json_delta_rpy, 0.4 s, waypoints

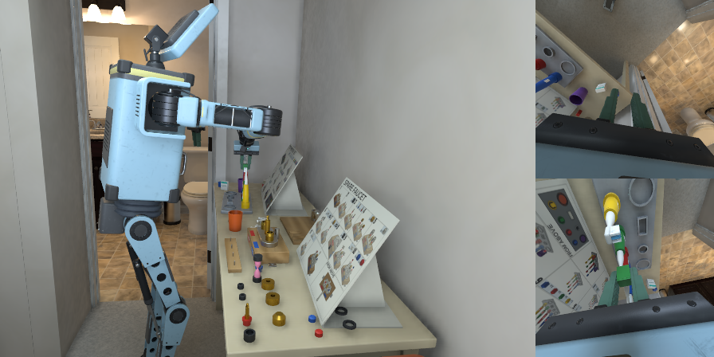R 419 72 991, 12 33 -94, -94 34 0, 20. L 300 429 1047, 9 2 -100, -23 97 0, 24. Base. Camera -261 -1452 1317, 45 86 -22, 89 -46 4

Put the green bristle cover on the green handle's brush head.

{"right": {"position": {"x": 0.0, "y": -0.1, "z": -1.0}, "grip": 0.30}, "left": {"position": {"x": -0.2, "y": 0.0, "z": -0.1}}, "base": {"forward": 0.0, "left": -0.1, "turn_left": 0.0}}
